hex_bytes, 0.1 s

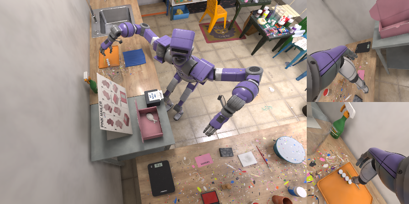R -436 926 965, -20 97 10, -83 -11 -54, 40, tips 15 19 125, 21 74 125, 4 75 126, -13 76 121. L 342 897 278, 0 100 0, 69 0 73, 96, tips 15 12 123, 21 -106 124, 4 -106 125, -13 -107 122. Base. Camera 1065, -3 89 45, 100 3 0

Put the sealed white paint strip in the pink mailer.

7DA82B8478117EF85C94B800800800800800800800800800800800800800800800800800800000800800800800800800800800800800800800800800800
